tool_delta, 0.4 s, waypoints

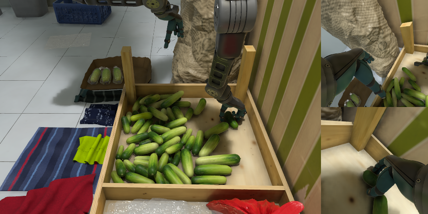R 290 750 845, -5 100 -1, 98 5 22, 60, tips 15 10 124, 24 86 126, 6 84 125, -10 41 66. L 43 429 962, 0 100 0, -54 0 -84, 96, tips 15 12 123, 21 -106 124, 4 -106 125, -13 -107 122. Base. Camera 790, -2 63 78, 100 3 0

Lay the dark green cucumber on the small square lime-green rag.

R500499501500500500488t500506500i500494500m500492500r500500500 L500500500 B500500500
